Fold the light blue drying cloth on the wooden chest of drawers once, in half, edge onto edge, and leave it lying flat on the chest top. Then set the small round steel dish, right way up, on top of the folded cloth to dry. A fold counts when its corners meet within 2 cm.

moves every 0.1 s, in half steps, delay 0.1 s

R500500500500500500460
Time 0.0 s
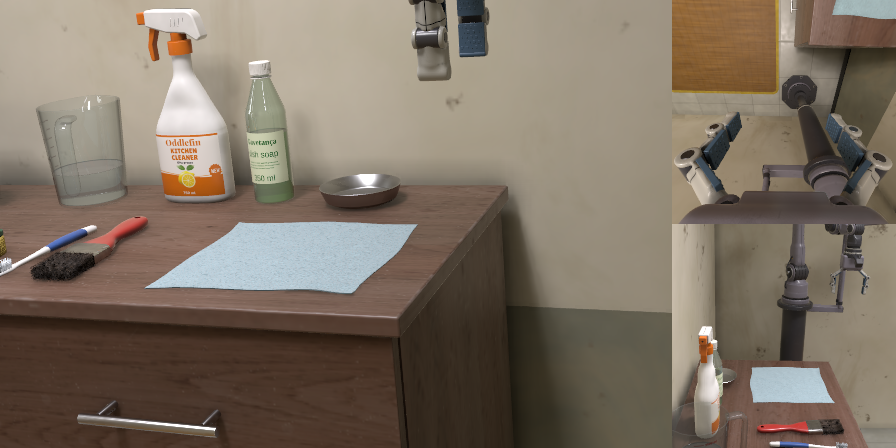C516 R520530458500600500537500593106

R499508519500500500460
R495522551500500500460
R493532574500500500460
R491538587500500500464
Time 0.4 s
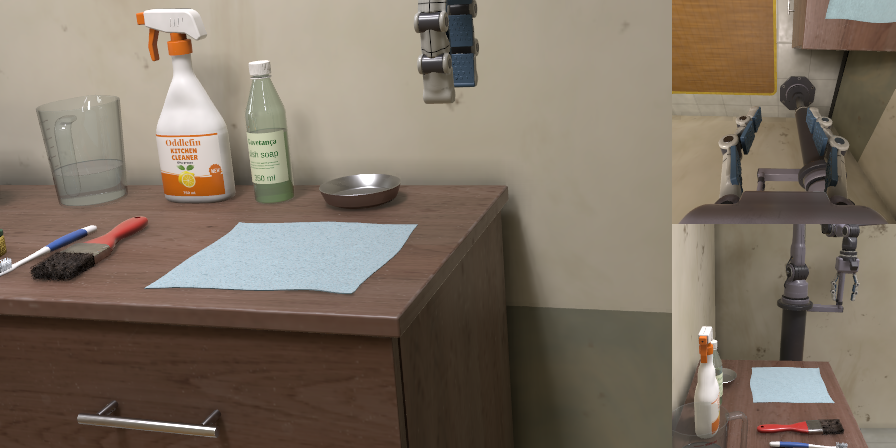C516 R520533466500600499537501593059

R490540592
R492540593
R492538593
R491538595503498500500
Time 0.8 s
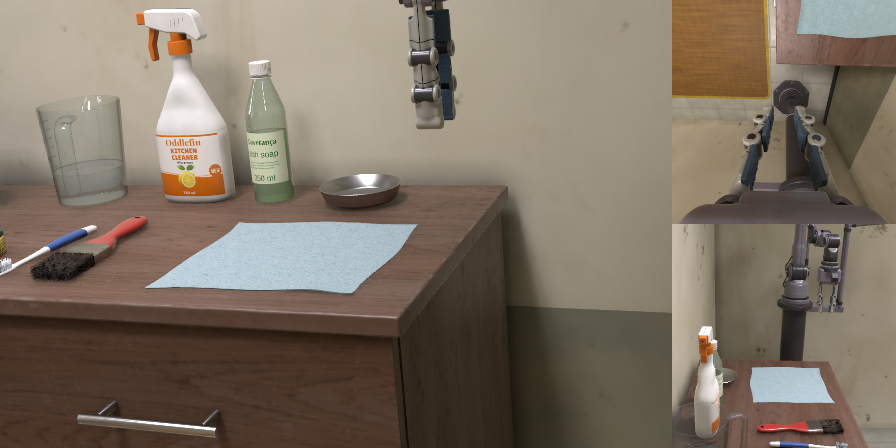C516 R518542486500600499537501593028

R492540593
R492540593
R492538593
R490540592
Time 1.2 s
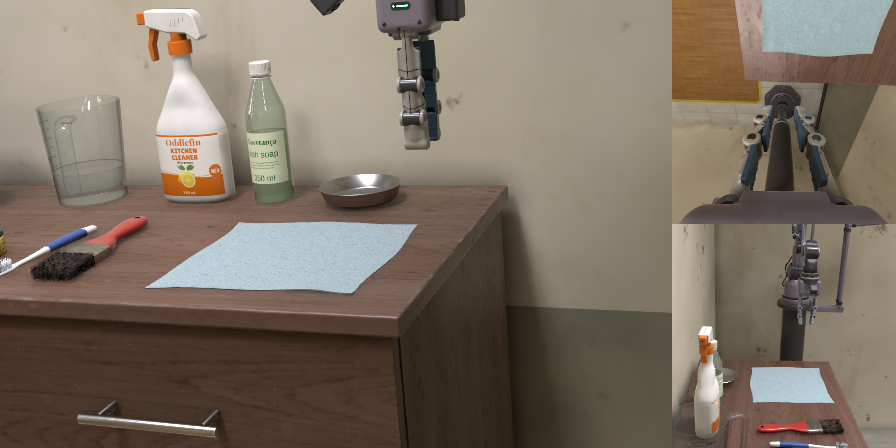C516 R515551507500600499536501593028

R490540592
R492540593
R492538593
R490538592500498500500
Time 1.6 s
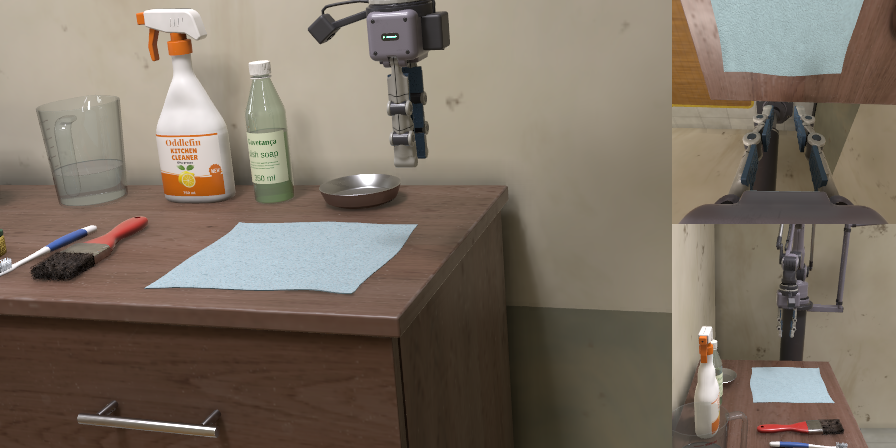C516 R513560527500600499536501593028

R490540592
R490540592
R492536586503500500500
R494530573
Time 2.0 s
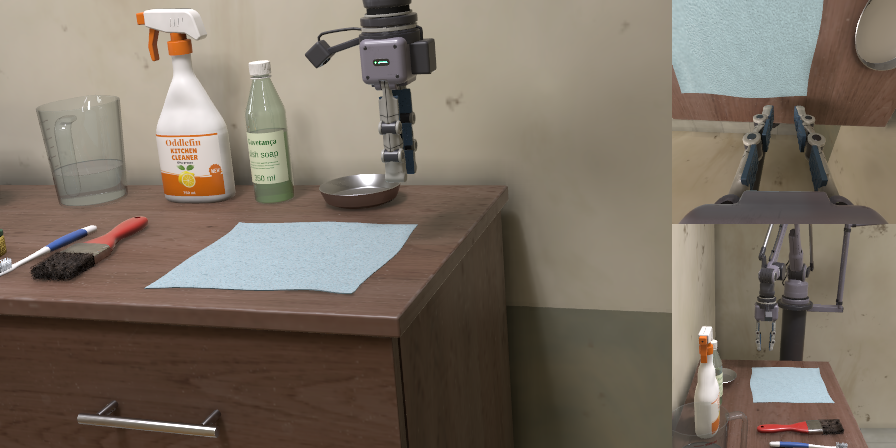C516 R511569548500600499535501594028

R495520548
R498508520
hold
hold
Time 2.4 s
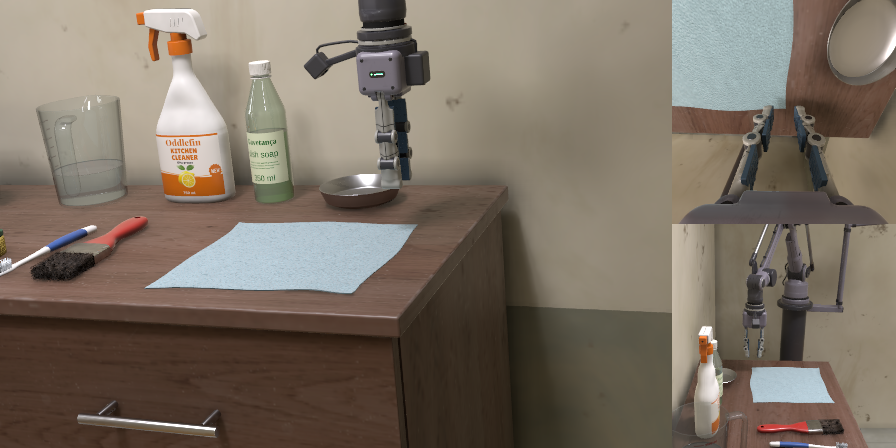C516 R510572557500600500535500594028

R498500499
hold
R500500500
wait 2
R504520495500498500500
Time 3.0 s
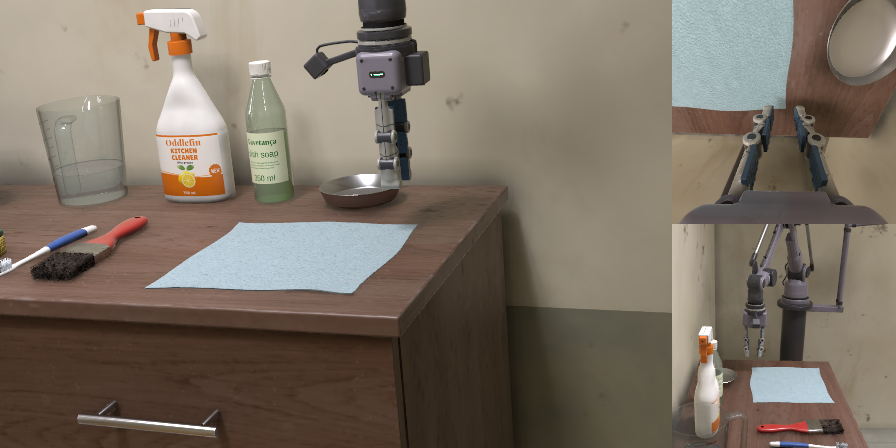C516 R510572556500600500535500594028

R507542490500496500500
R507550490500496500500
R506550492500496500500
R504540495
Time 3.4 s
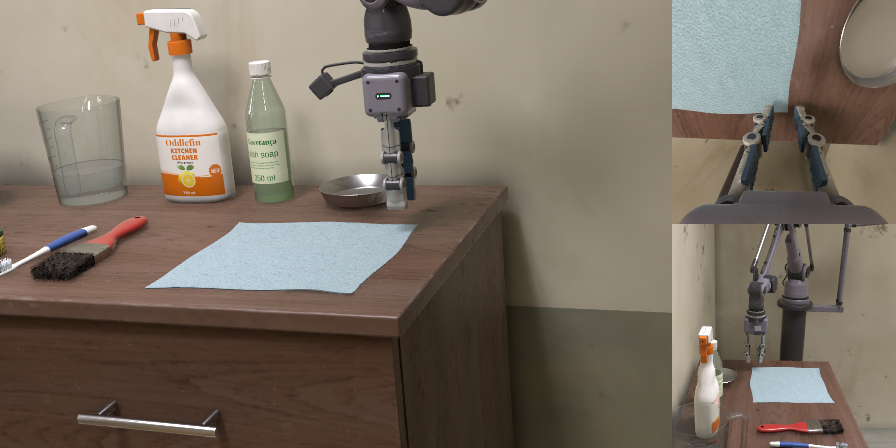C516 R511580555500600500533500594028

R501528498
R500516500
R502510501
hold
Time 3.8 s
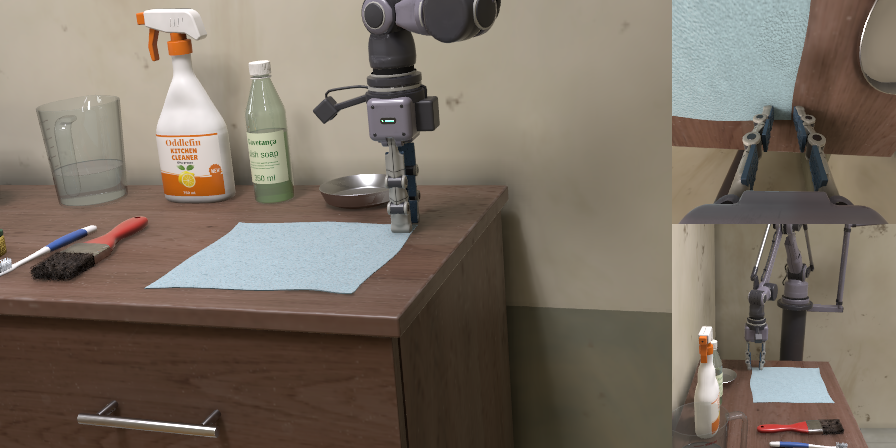C516 R512585554500600500532500595028

hold
R503508502501500498472
hold
R502508504
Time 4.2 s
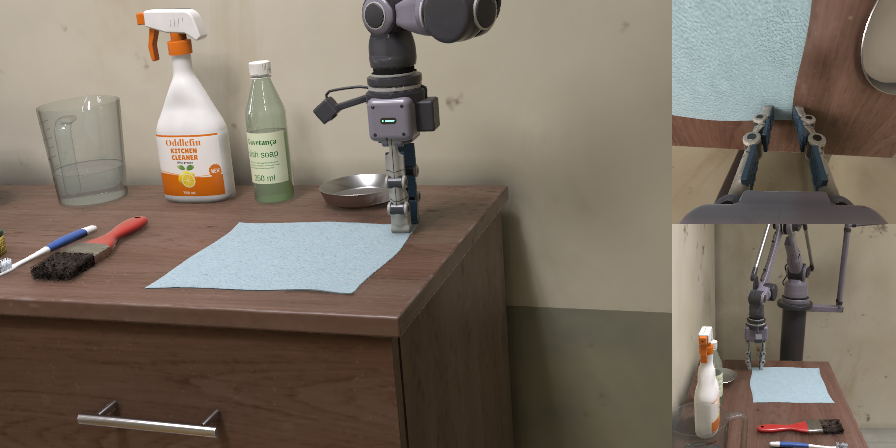C516 R512586554500600499532501595015

hold
R494490501
R487460501503500500500
R478432489508500499500
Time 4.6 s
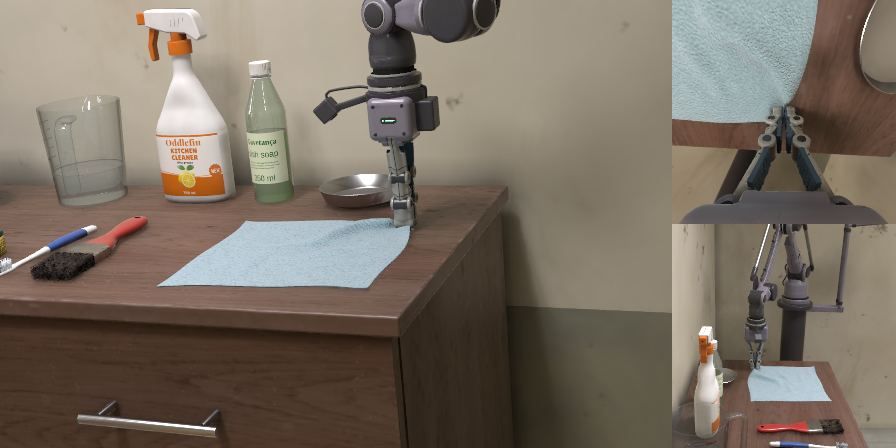C516 R512585554500600499532501595002

R467416471516502495500
R459418451526502492500
R456432434533502489500
R455450418534502487500
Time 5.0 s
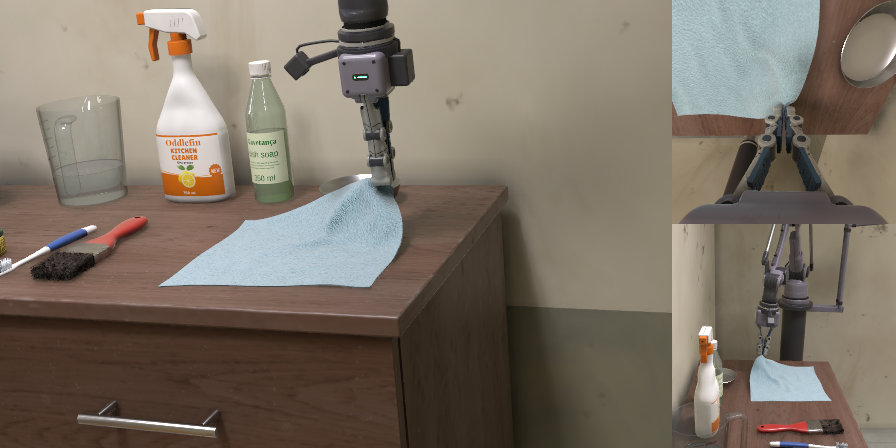C516 R505568548504599511532488594002

R457470410534502487500
R461492403533502489500
R467512402533500489500
R474530410527500490500
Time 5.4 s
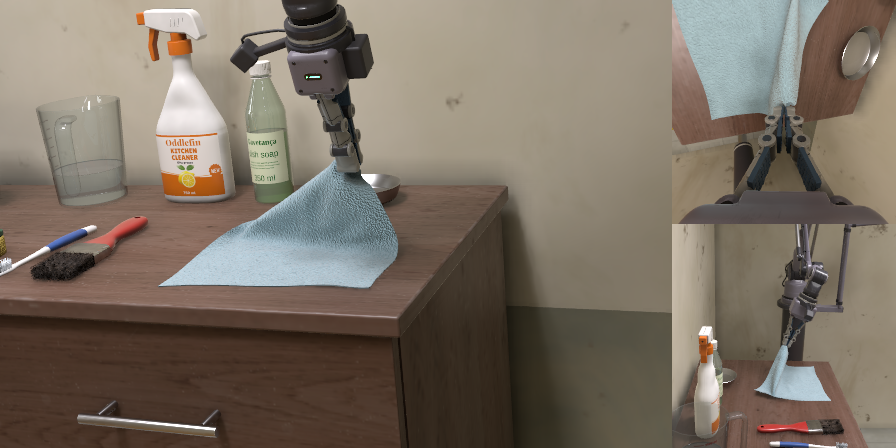C516 R496561529513592536531462587002

R483544421523502492500
R491540444515502493500
R498520476
R501506496500500500500
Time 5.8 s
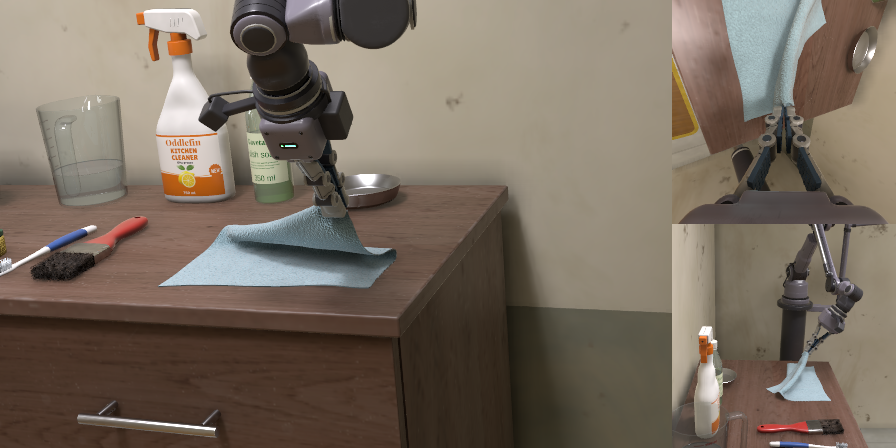C516 R492569512519583552529444578002

R500502500
R498502499
R500502497
hold
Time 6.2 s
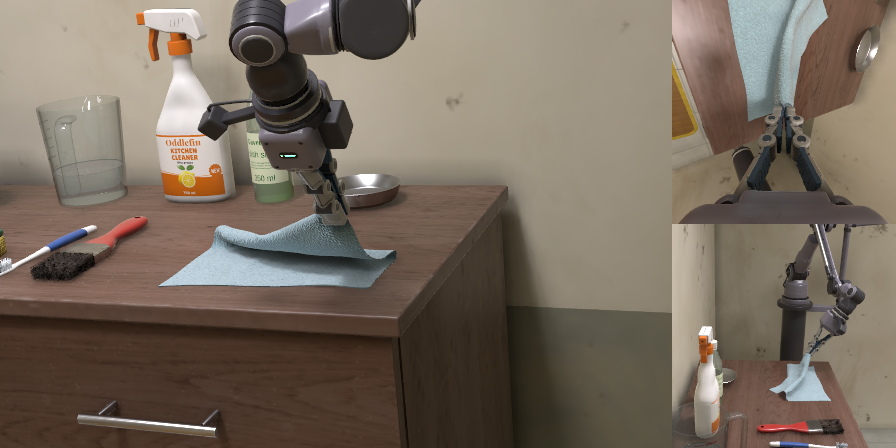C516 R492570511519583552529444578002

hold
hold
R513514485
R525528469500498500500
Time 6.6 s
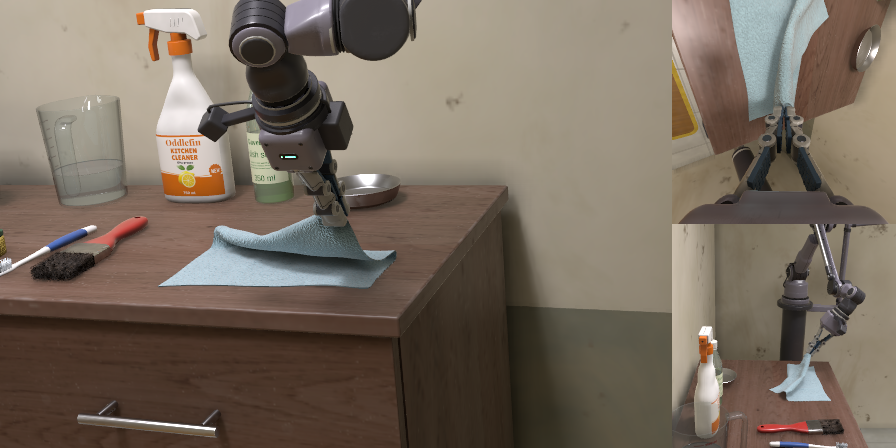C516 R492571510519583552529444578002

R526536467501496498500
R522542474500496500500
R512540484
R504532495498498499500
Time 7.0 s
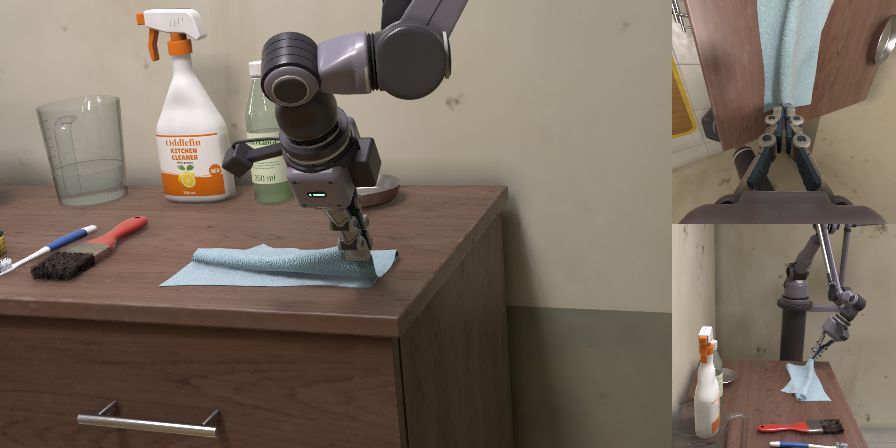C516 R498579504517583553527444578002

R501518498
R500506500
hold
hold
R500500500500500500526
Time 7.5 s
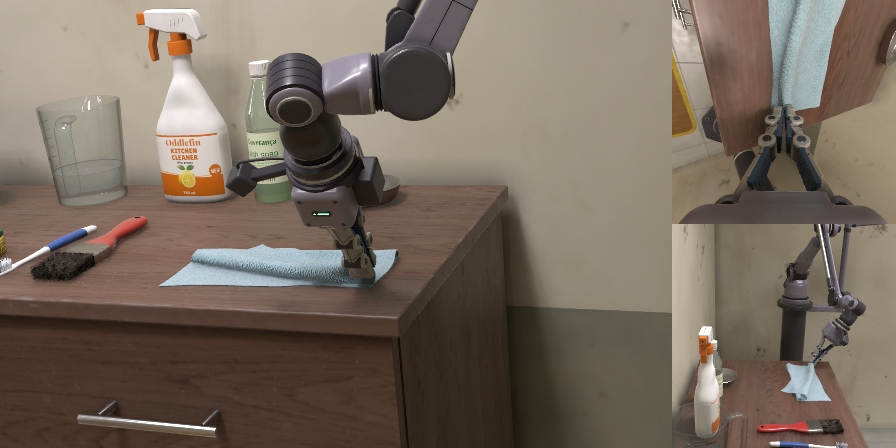C516 R498582503517583553526444579002

hold
hold
hold
R498496499
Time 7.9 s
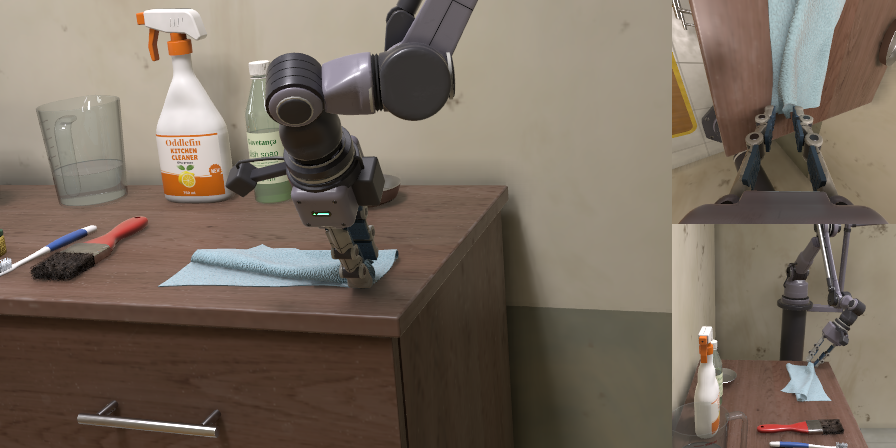C516 R498582503517583553526444579028

R491482489500502500500
R482466484498504503500
R469458512491512509500
R462460546485518511500
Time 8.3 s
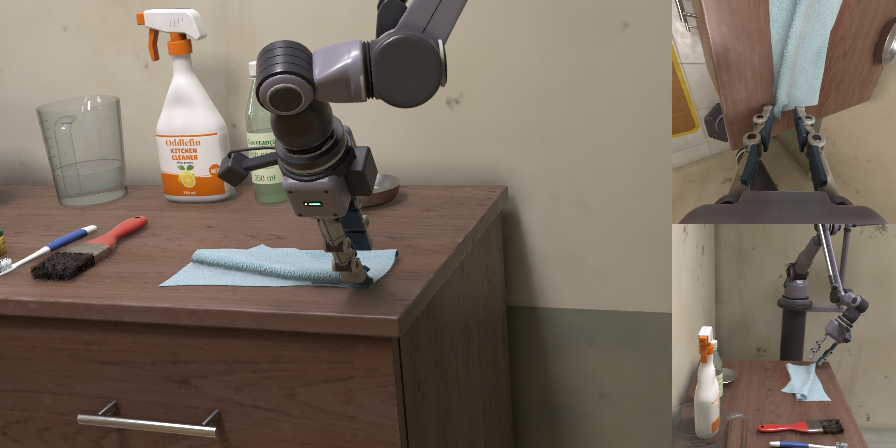C516 R496578502518584552528445579028

R462470563482522512500
R464478563482524514500
R467486560482524514500
R468492558482522514500
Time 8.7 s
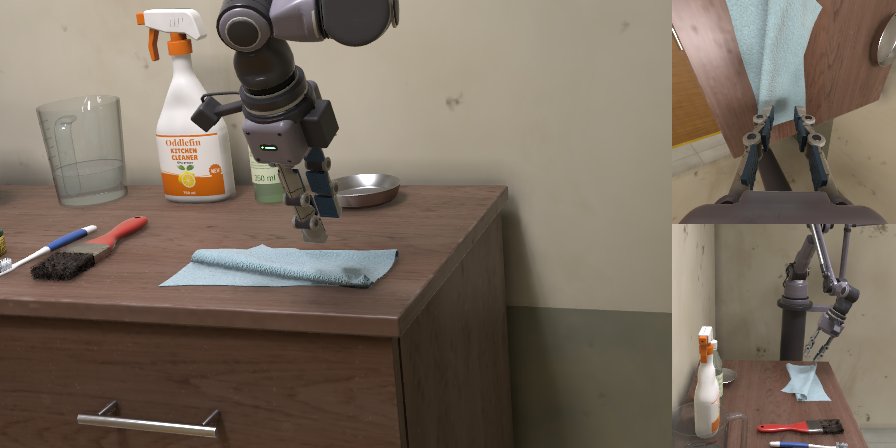C516 R486571515517592536547461579028

R468496558482522514500
R468498558481522516500
R466500557482524514500
R466502557482524514500
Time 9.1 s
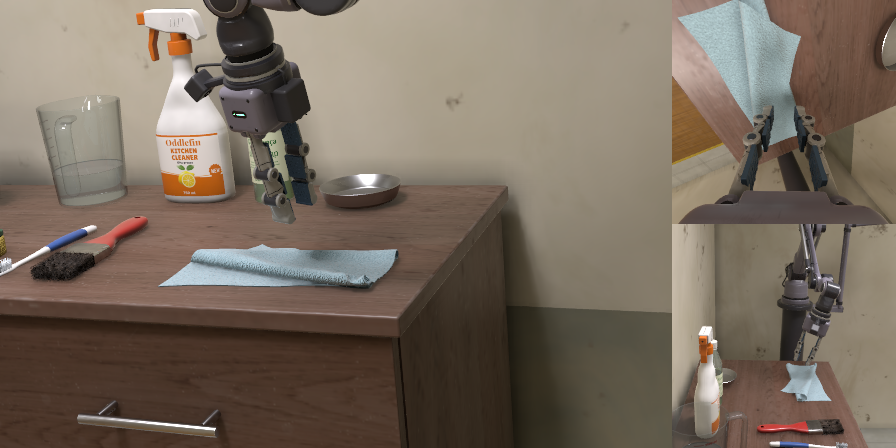C516 R479570528511597519564478573028

R464504560482522514500
R463504565482522514500
R463502562485520514500
R469502554490514510500
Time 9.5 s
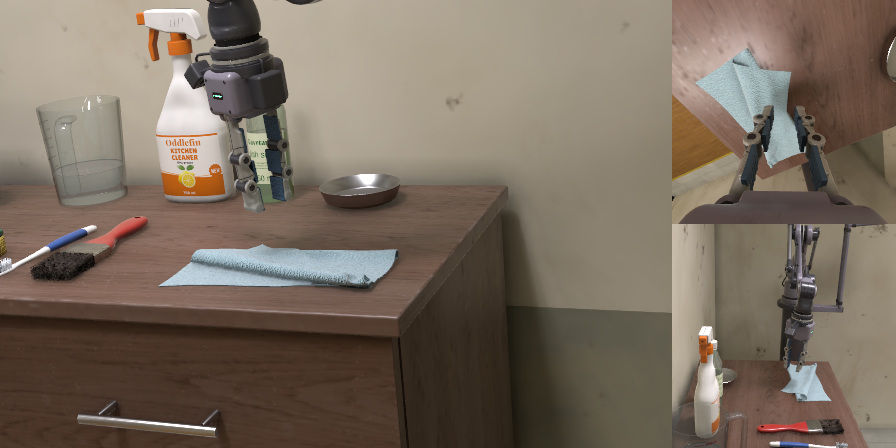C516 R471570541504600504578495563028

R482502532494508505500
R493502510
hold
R500500500
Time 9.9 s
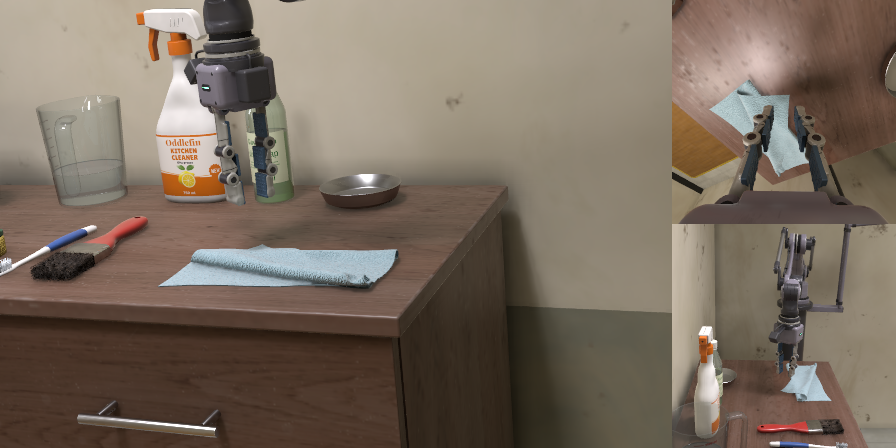C516 R467571547500600500581500558028

hold
hold
hold
R504522498
R507546493
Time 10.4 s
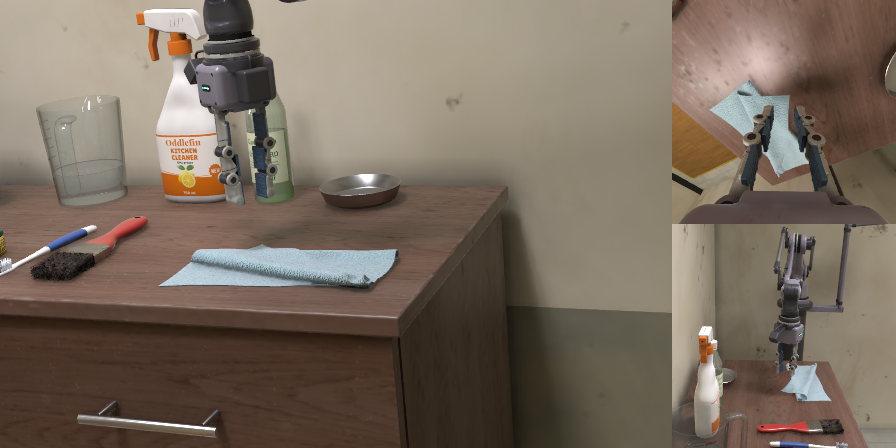C516 R467571547500600500581500559028

R509556491
R507556493
R504546498500502500500
R501532498
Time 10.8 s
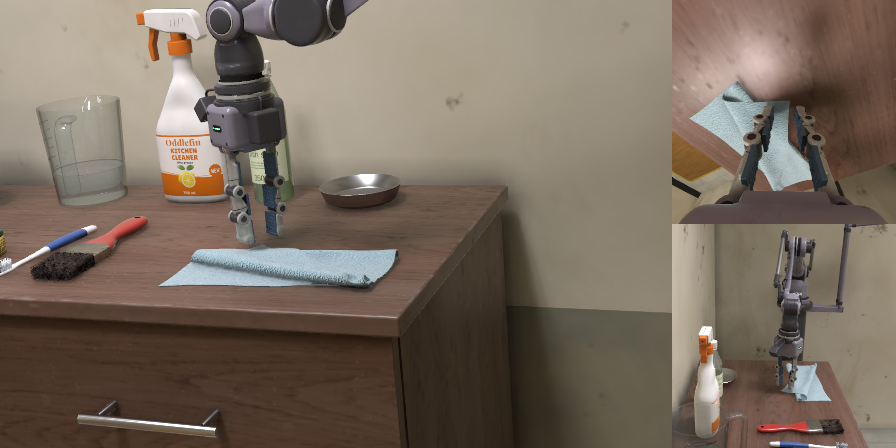C516 R469583546500600500581500558028

R500518500
hold
hold
R502508501501500498472
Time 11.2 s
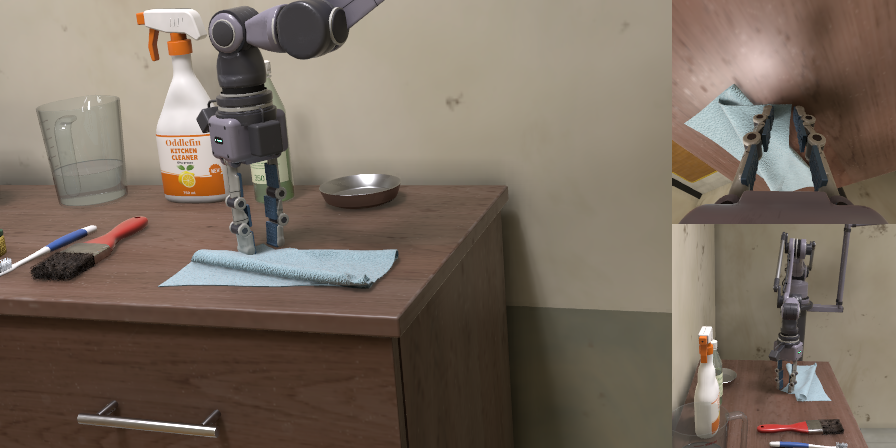C516 R469585545499600500582501558028

hold
hold
hold
R504490501501498498500
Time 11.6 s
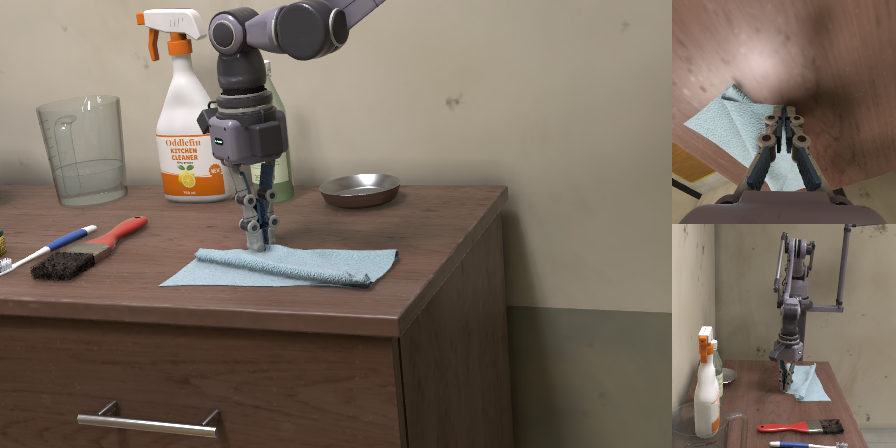C516 R469586545500600500582500558002

R510460500502496497500
R512436494506490495500
R509426484515482489500
R499432474521476485500
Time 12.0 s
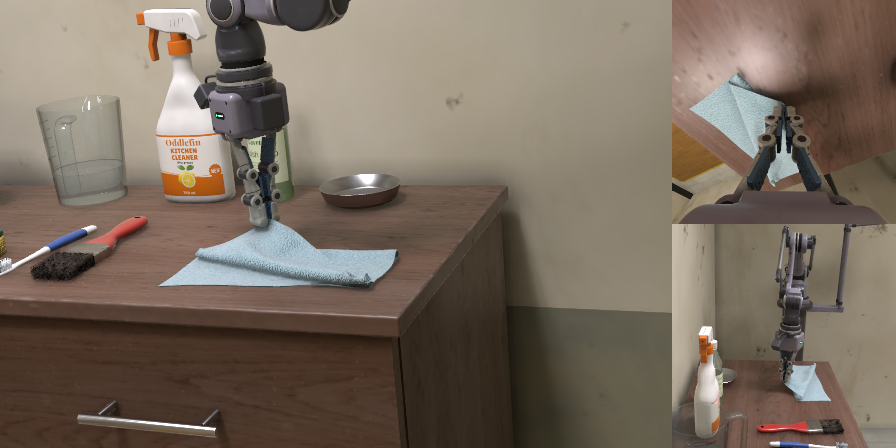C516 R471576545502600504578496562002

R488442469522474486500
R479456465522474486500
R472470460521474485500
R464484457521474485500
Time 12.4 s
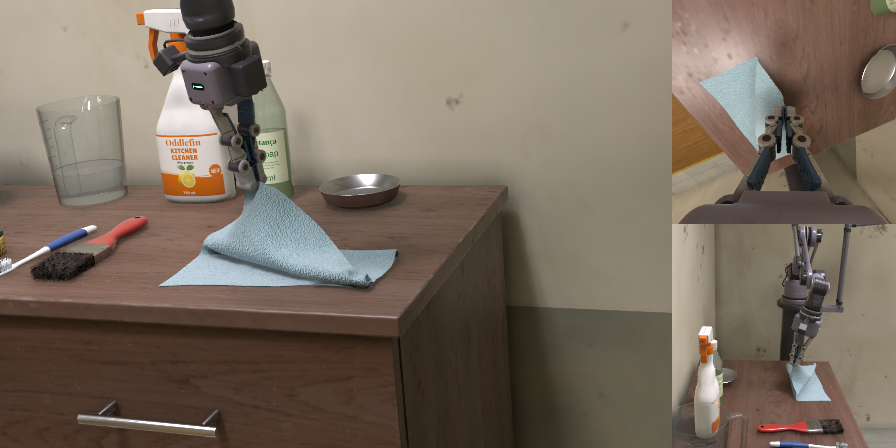C516 R467564536512596524561474575002

R460496459521474485500
R458506460522474486500
R455516460522474486500
R454530462521474485500
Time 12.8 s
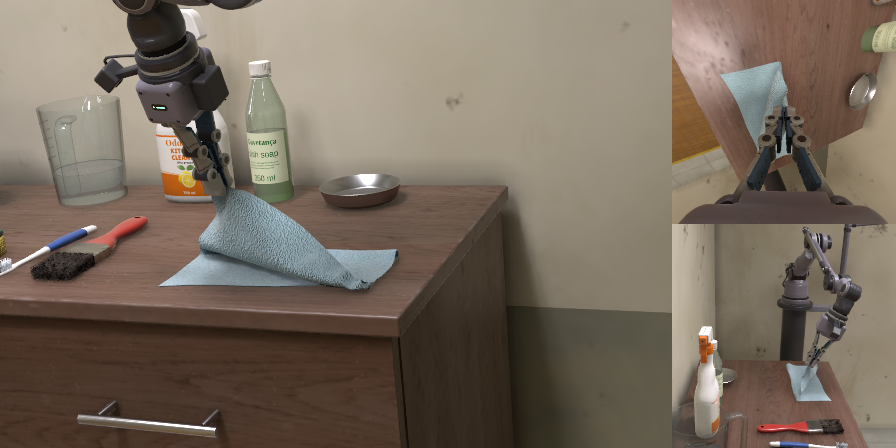C516 R458565527515589542541456580002

R455542463521476485500
R466538473514482491500
R484520488506490495500
R496506499
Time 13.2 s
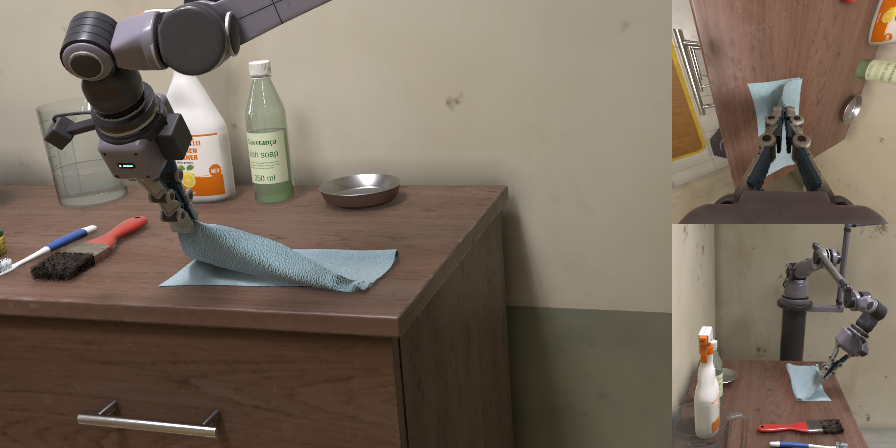C516 R451572521515583554526444579002

R498502499
hold
R498502499502500501500
hold
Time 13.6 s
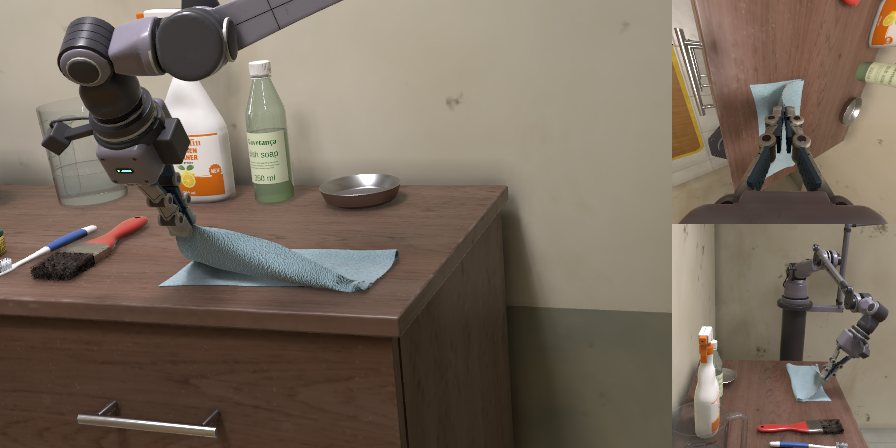C516 R450572521515583554526444579002

hold
hold
R484522495
R469542492
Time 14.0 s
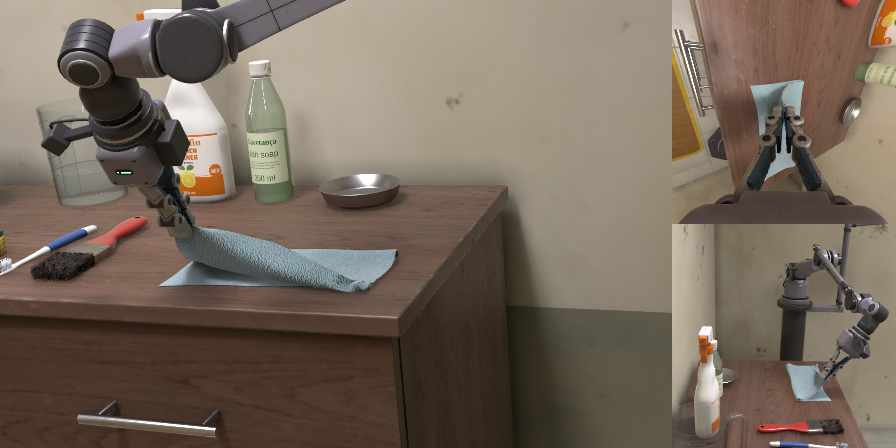C516 R450573521515583554526444579002

R476546492
R490542497
R497524500
R500508500
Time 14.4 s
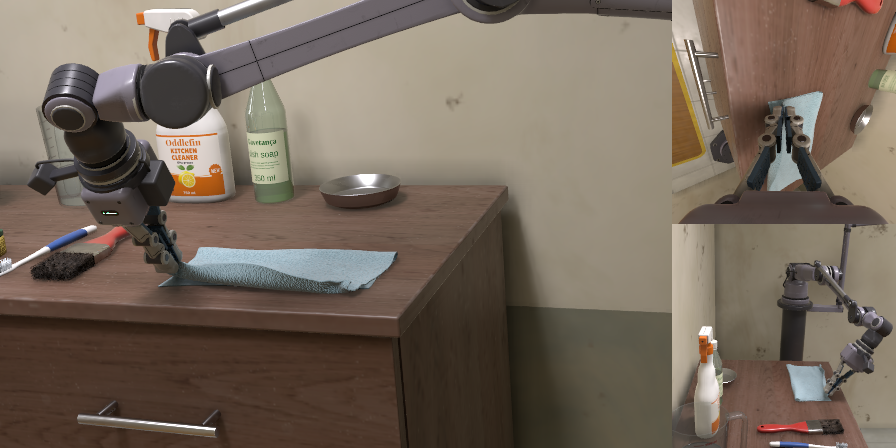C516 R445582520515583554526444578002

hold
hold
hold
R500498500500500500522
hold
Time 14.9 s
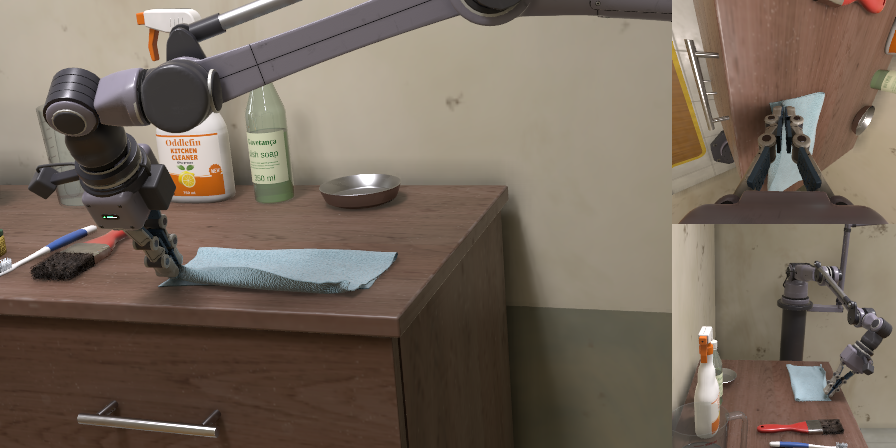C516 R445582520515583554526444579002

R500500500
hold
R501494496
R501474486
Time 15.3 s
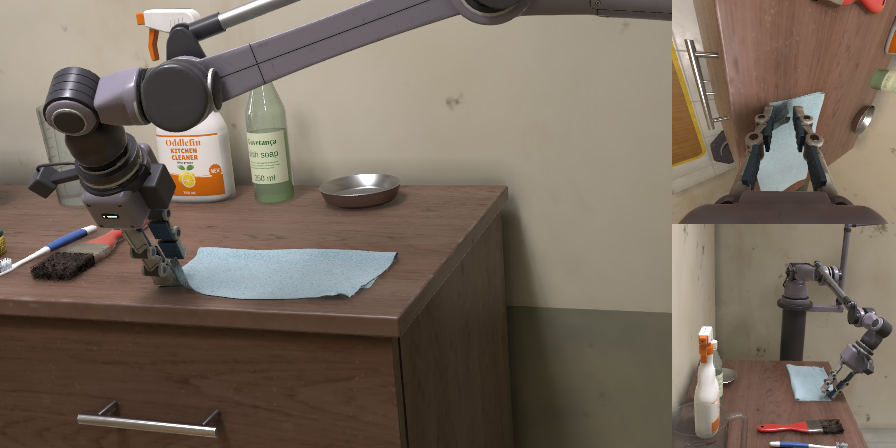C516 R445582520515583554526444579024

R509460494498500499500
R532456528496500499500
R554460561493502503500
R561468573492502504500
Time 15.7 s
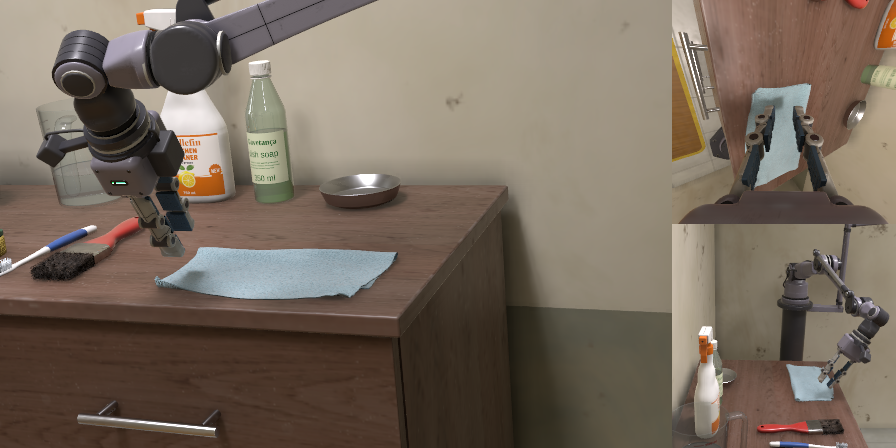C516 R452573525515584552527446580025

R561476576492502501500
R561484576492502501500
R563490577490504503500
R561496576489504502500
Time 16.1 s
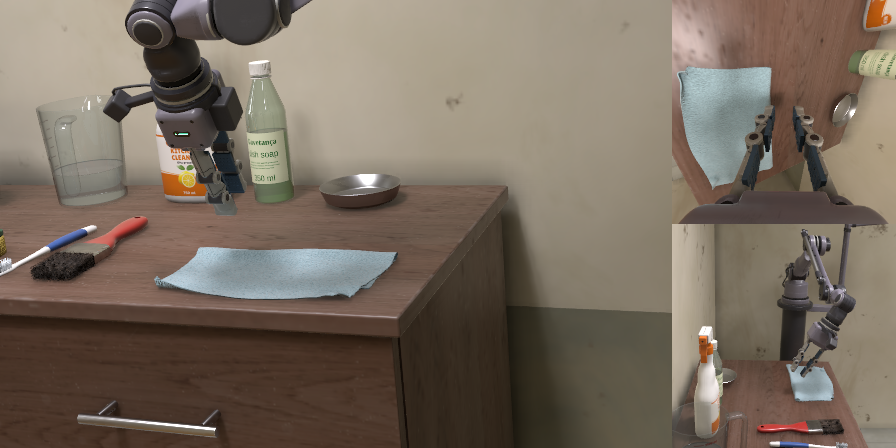C516 R465569542514588545530453583025

R561500576490502500500
R563500577492502501500
R563500577490502503500
R563502577490502503500
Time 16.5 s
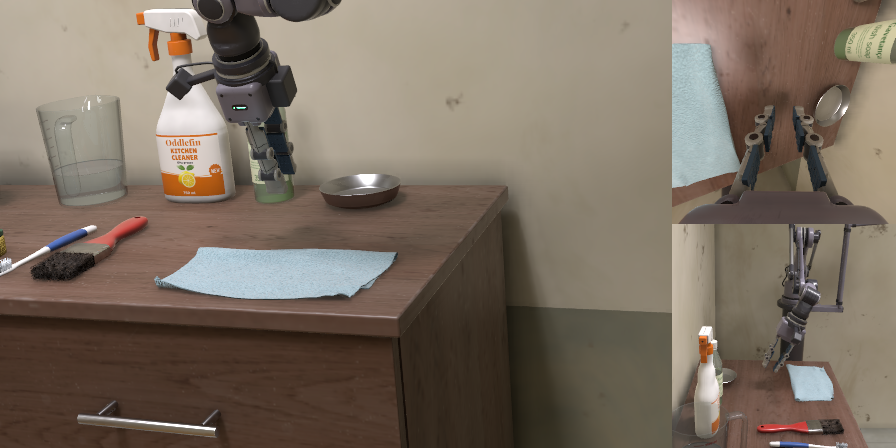C516 R478569557513591539531459586025

R558502574494502501500
R550502564496502499500
R538500547497502500500
R520500524
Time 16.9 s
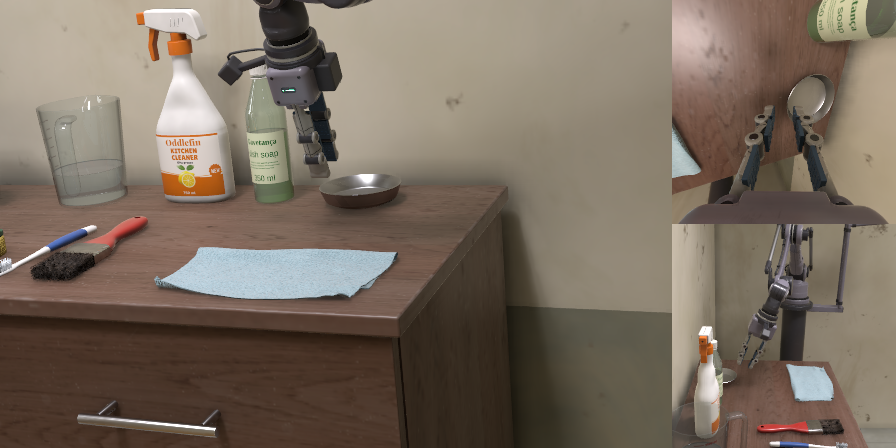C516 R489569572513593534533464587025

R505500506500500500500
hold
hold
R500500500
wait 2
R493502468494500501500
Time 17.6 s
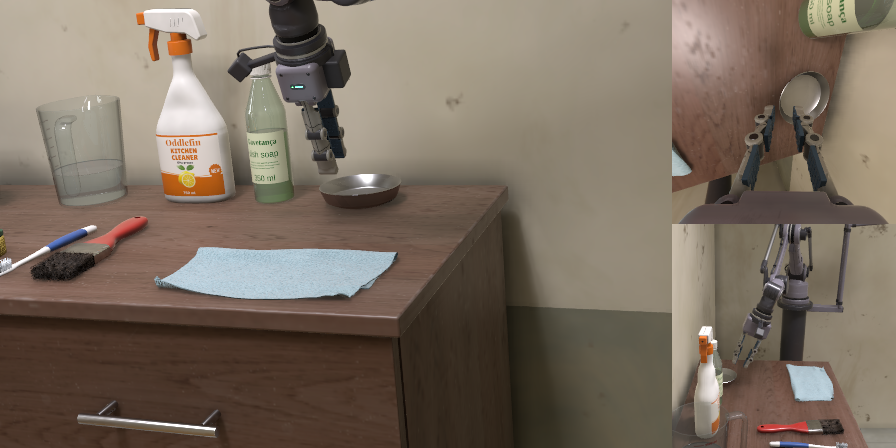C516 R491569574513593534533464587024

R486504433489500505500
R480504414485500507500
R479502406480500508500
R478504400477500508500
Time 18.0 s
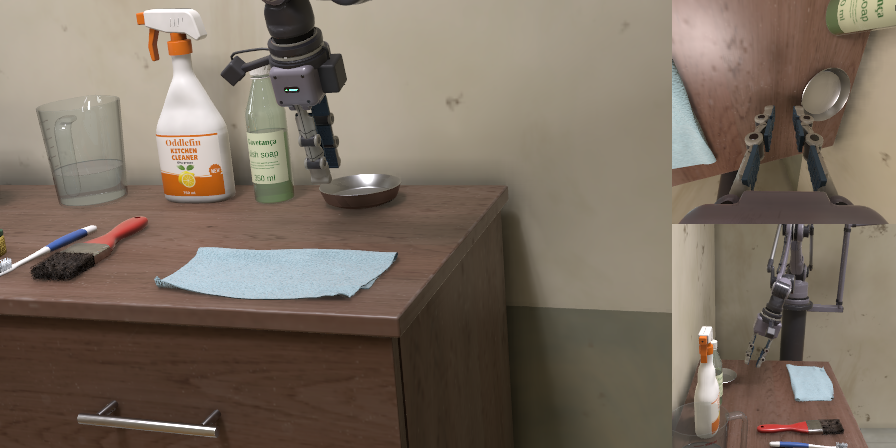C516 R488570562510596527534471589025

R480504402477500508500
R480504402477500508500
R479506403479500509500
R478514405483500507500
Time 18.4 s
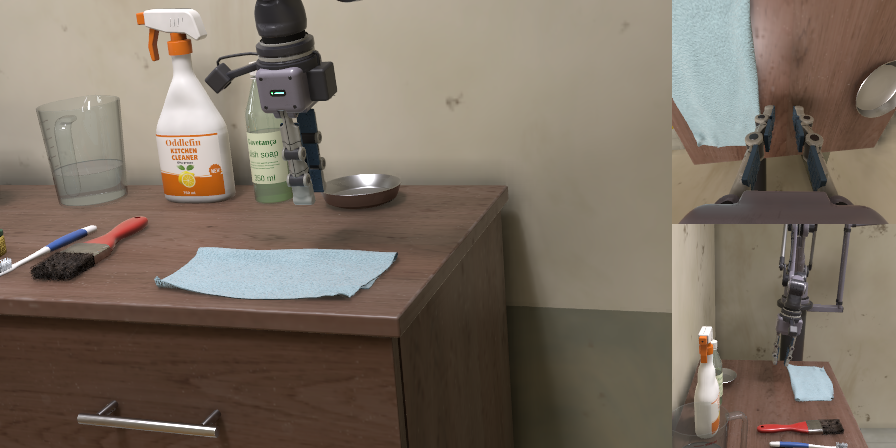C516 R484571540504599511535489593025

R482526413486500505500
R486544438490500503500
R492556467
R498550486
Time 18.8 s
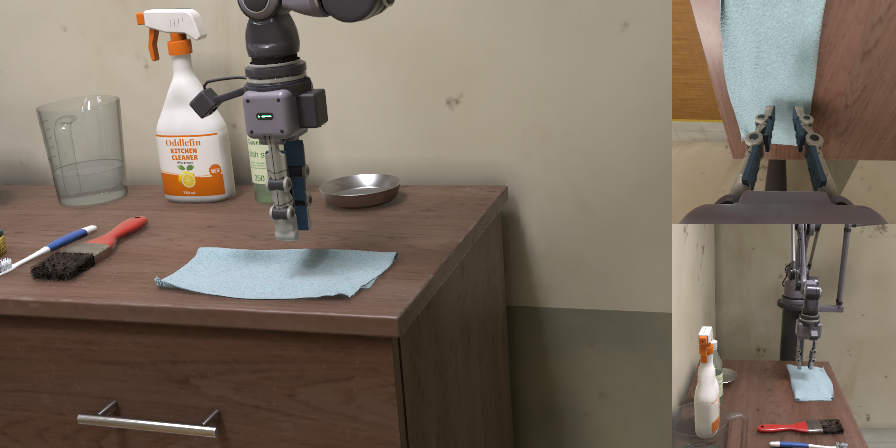C516 R480577522500600500536500593025

R501538496
R500520500
hold
hold
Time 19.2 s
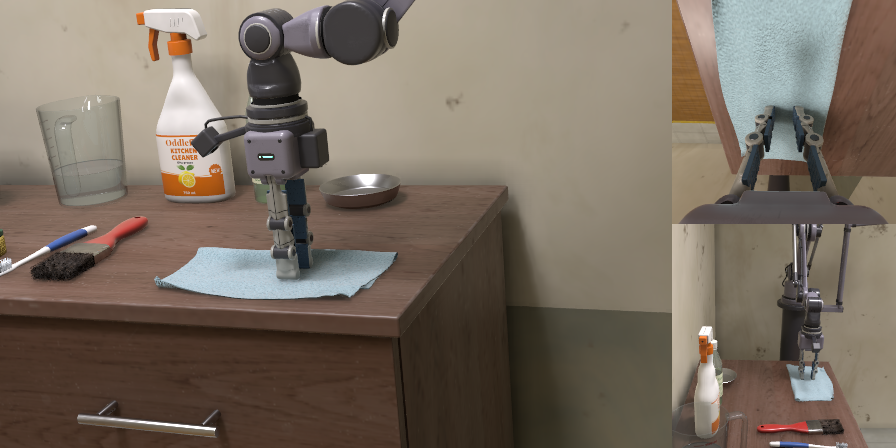C516 R480585520500600500536500593025

R503500507
R505500514500498500500
R508500516500496500500
R508500513500496500500
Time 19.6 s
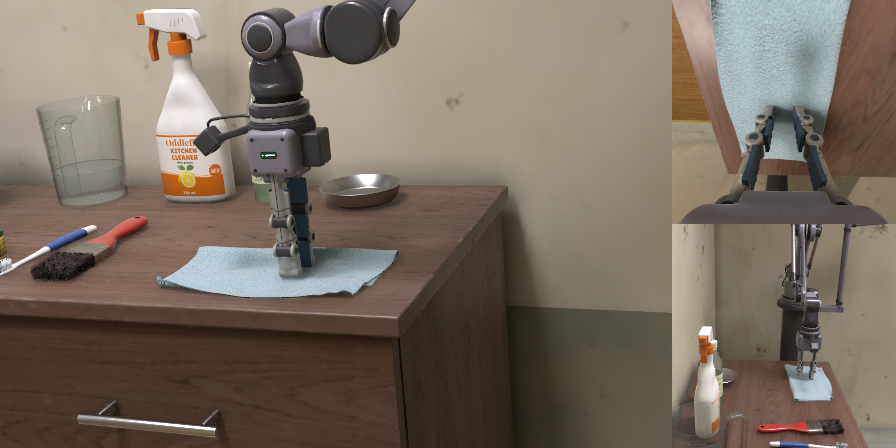C516 R480585521500600500535500594025

R508500513500496500500
R508500513500496500500
R504500508
R500500503
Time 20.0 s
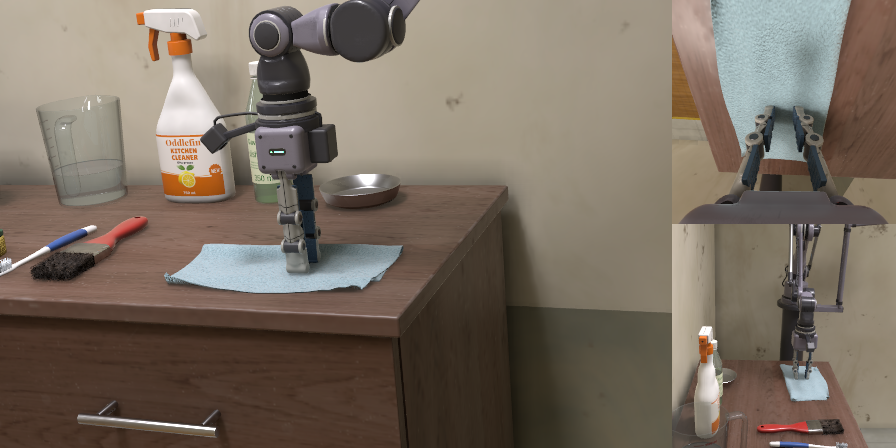C516 R482585524500600500532500595025

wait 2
R500500503
R502498504
R503498507500498500500
R504498508
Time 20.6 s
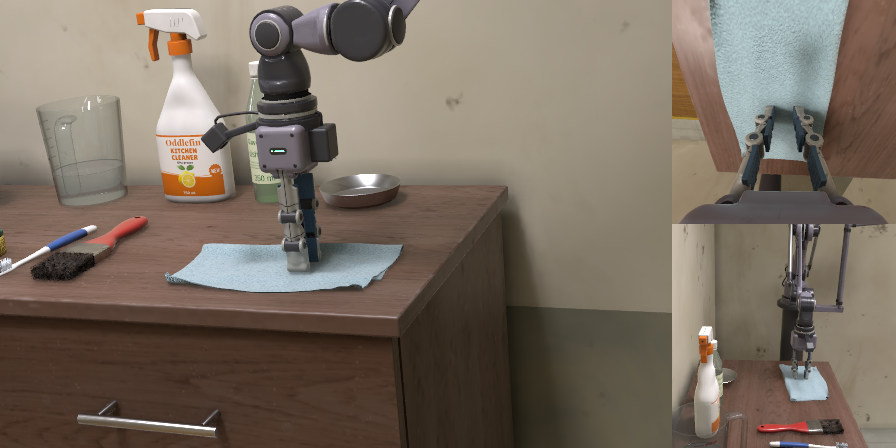C516 R482585525500600500532500595025

R505498511
R505498511500498500500
R505498511
R505498511500498500500
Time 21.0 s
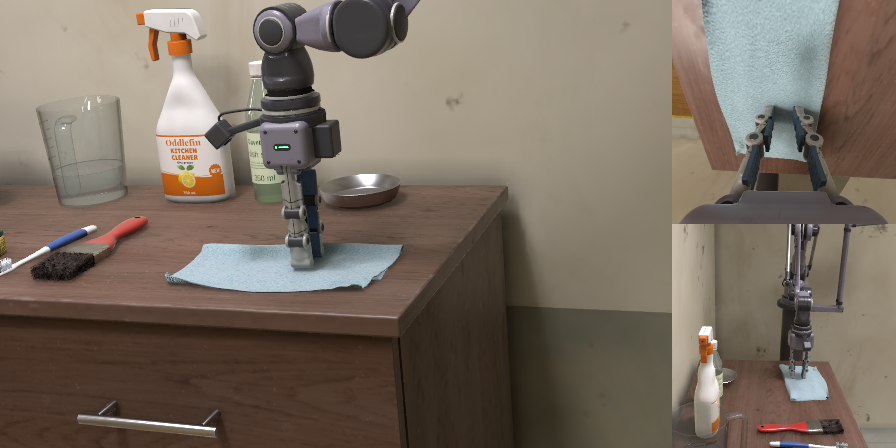C516 R483584527500600500530500595025

R505498511
R503496510
R503496510500498500500
R503498510
